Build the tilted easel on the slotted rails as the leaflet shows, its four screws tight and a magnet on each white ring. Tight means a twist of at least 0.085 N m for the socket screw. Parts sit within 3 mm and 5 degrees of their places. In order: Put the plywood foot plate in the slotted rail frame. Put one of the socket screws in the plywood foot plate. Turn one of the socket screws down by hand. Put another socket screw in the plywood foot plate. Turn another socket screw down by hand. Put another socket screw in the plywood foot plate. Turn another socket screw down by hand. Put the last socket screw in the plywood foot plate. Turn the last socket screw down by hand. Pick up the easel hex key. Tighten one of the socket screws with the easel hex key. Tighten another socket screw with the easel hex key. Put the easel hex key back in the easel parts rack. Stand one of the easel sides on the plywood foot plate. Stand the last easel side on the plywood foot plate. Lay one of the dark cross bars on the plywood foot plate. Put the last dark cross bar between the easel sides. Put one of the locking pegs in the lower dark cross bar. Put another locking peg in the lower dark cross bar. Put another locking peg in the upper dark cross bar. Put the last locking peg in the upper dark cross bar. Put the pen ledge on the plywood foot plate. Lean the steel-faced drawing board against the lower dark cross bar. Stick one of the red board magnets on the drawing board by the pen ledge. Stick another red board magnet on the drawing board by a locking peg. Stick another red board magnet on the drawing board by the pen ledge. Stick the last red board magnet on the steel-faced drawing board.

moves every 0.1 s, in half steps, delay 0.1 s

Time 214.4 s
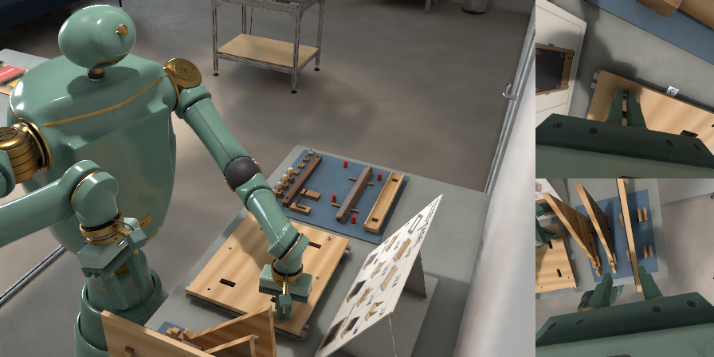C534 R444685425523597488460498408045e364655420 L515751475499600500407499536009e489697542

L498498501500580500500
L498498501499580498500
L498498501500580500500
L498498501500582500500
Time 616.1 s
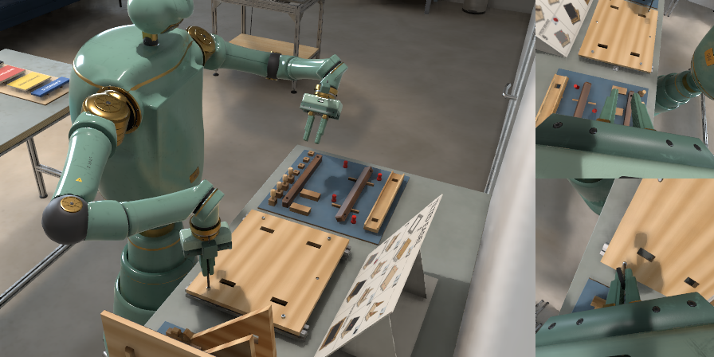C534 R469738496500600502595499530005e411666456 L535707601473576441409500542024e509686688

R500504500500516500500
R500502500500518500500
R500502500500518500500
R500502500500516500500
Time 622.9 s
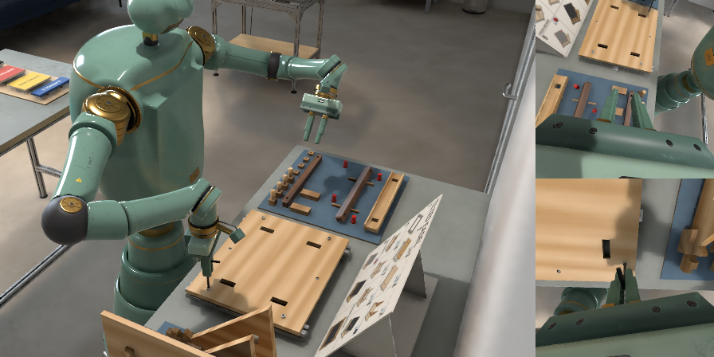C534 R469738496502600499480500402005e410666456 L535707601473576441409500542024e509686688

R499502498500518500500
R499502498500518500500
R499502498500516500500
R499504498500516500500
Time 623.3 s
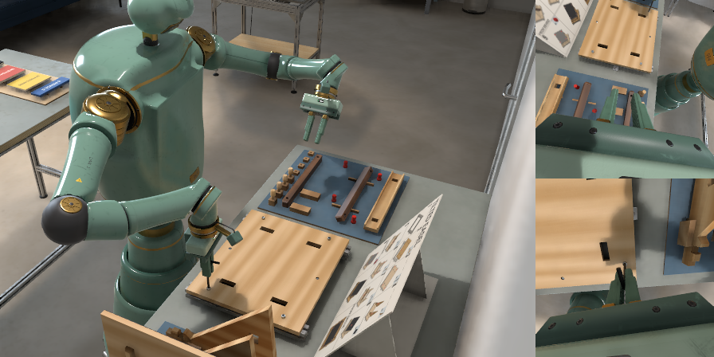C534 R469738496502600499470500405005e410666456 L535707601473576441409500542024e509686688

R499502498500518500500
R500502500498518501500
R500502500498516501500
R499504498500516500500
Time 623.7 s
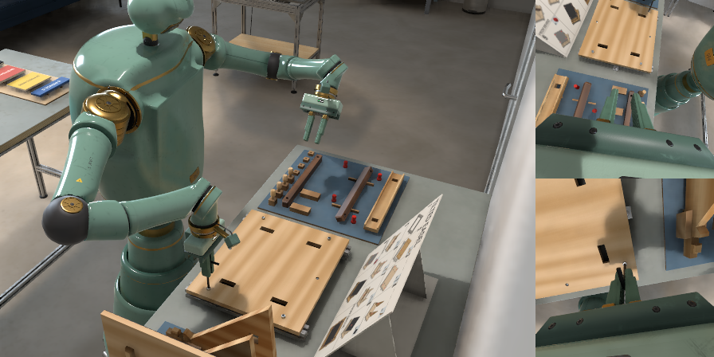C534 R469738496502600498457499410005e411666456 L535707601473576441409500542024e509686688

R499502498502518499500
R499502498500518500500
R500502500498516501500
R499504498500516500500
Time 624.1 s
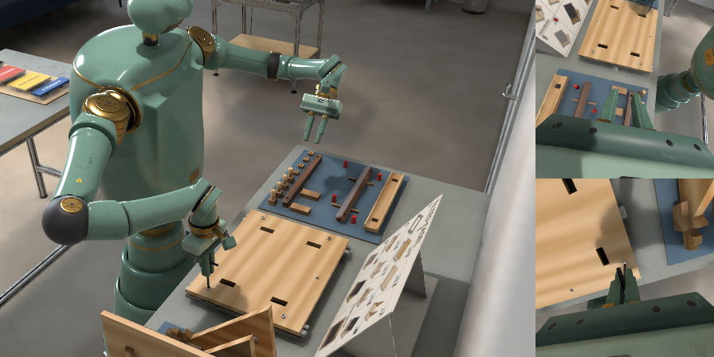C534 R469738496502600499447500415005e411666456 L535707601473576441409500542024e509686688

R499502498500518500500
R499502498500518500500
R499502498500516500500
R499504498500518500500
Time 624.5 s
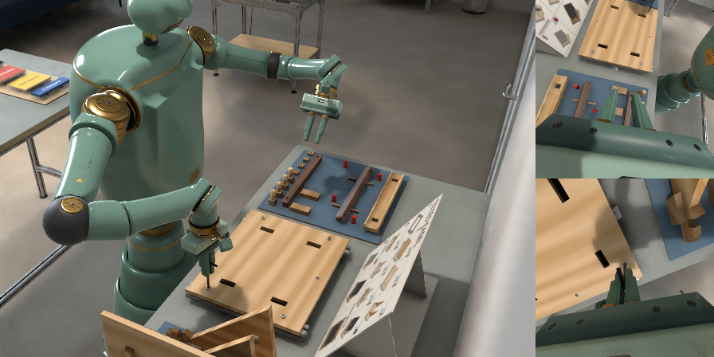C534 R469738496502600499437500423005e411666456 L535707601473576441409500542024e509686688

R500502500498518501500
R500502500498516501500
R499502498500516500500
R499502498499518498500
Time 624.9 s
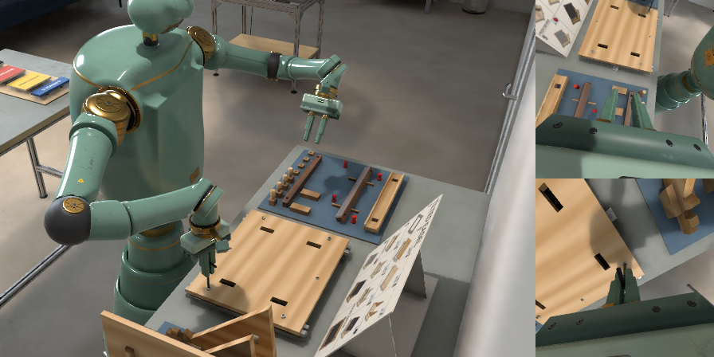C534 R469738496501600498428499431005e411667456 L535708601473576441409500542024e509686688

R497504500499518498500
R499504498500514500500
hold
hold
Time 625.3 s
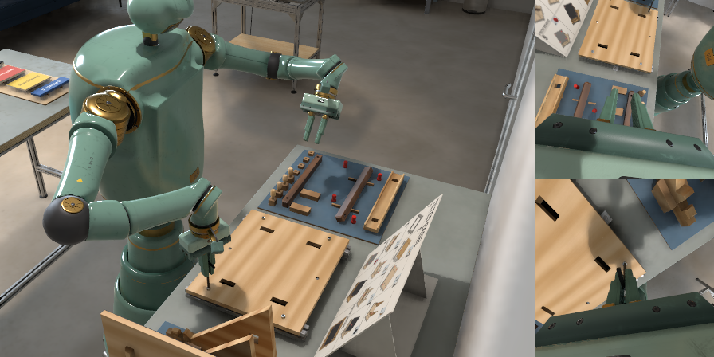C534 R469738496501600498421500439005e411667456 L535707601473576441409500542024e509686688

hold
R500498500
R500496500
R498492501
R498490501
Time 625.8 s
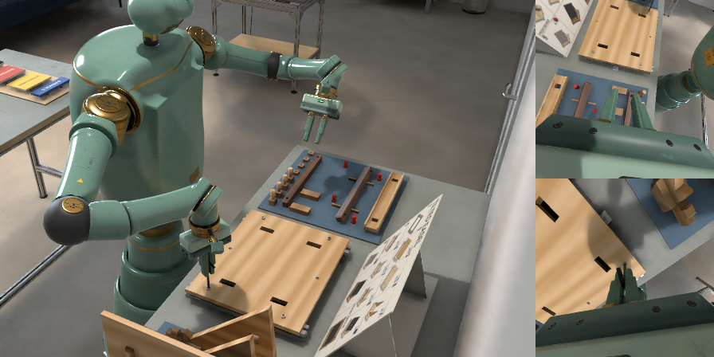C534 R469738496501600498421500439005e411666456 L535708601473576441409500542024e509686688

hold
hold
hold
hold
R500498500500480500500
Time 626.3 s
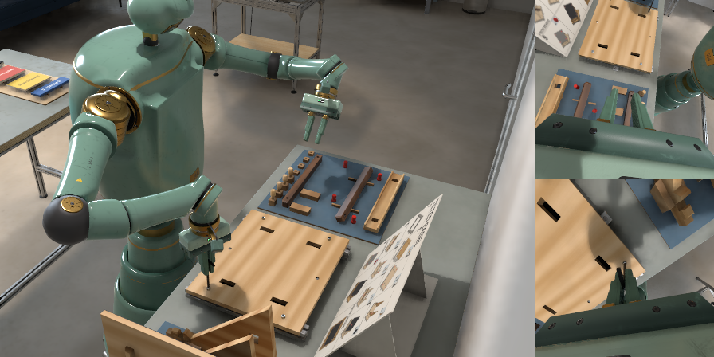C534 R469737496501600498421500439005e411666456 L535707601473576441409500542024e509686688

R500498500500446500500
R500498500500420500500
R500500500500412500500
R500500500500412500500
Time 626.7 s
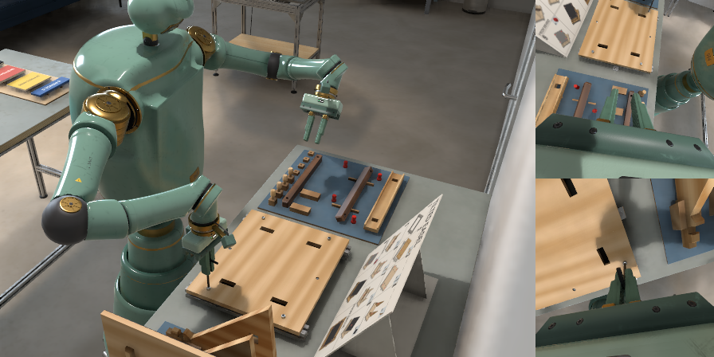C534 R469736496502600499453500412005e410666456 L535707601473576441409500542024e509686688

R500500500500414500500
R500500500500412500500
R497498500499412498500
R498498501499412498500
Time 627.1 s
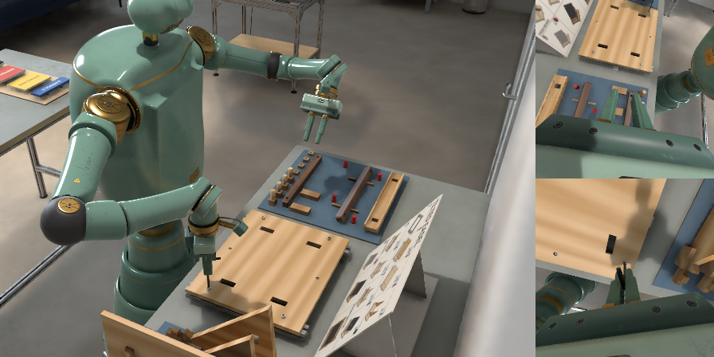C534 R469736496502600500516500401005e410667456 L535707601473576441409500542024e509686688

R498500501500412500500
R500500503498412501500
R500500500500412500500
R500500500500412500500
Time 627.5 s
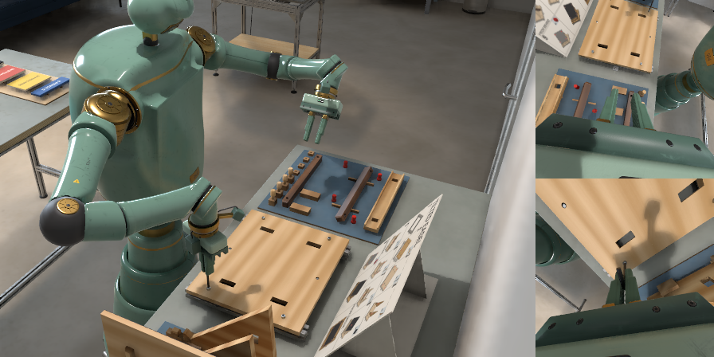C534 R469736496502600501573500431005e409667456 L535707601473576441409500542024e509686688

R497500500499412498500
R497500500499410498500e502496499
R500498500500410500500
R500498500500432500500
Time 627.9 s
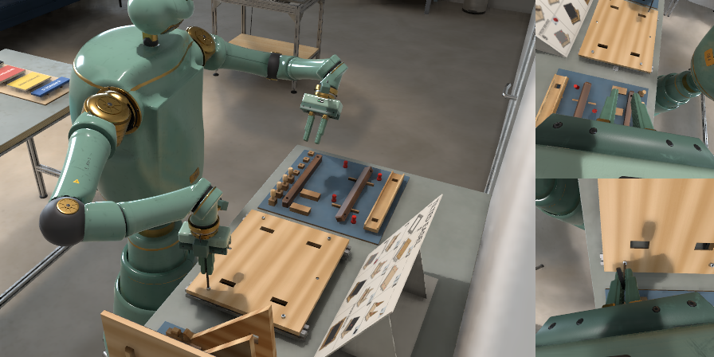C534 R469737496501600502600499490005e409667456 L535708601473576441409500542024e509686688

R498498501500468500500
R498500501500492500500
hold
R500500500
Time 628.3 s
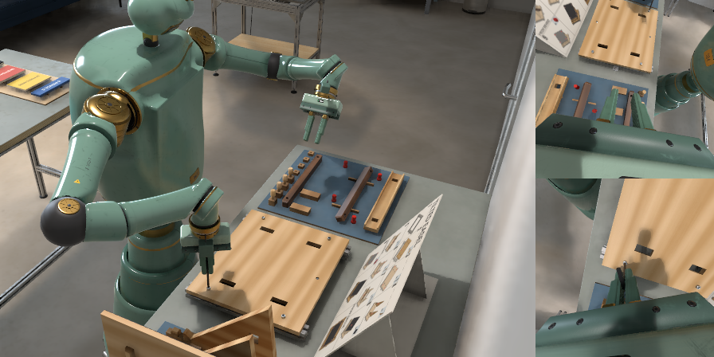C534 R469737496500600502599499513005e410667456 L535707601473576441409500542024e509686688

hold
hold
hold
hold
hold
hold
R498498501
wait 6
R500500500
hold
R500500500500498500500
hold
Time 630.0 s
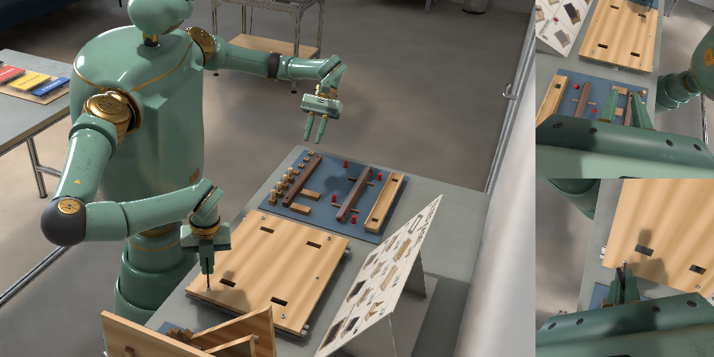C534 R469737496500600502599499513005e410667456 L535707601473576441409500542024e509686688

R500498500
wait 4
R500500500
R500502500
R500504500
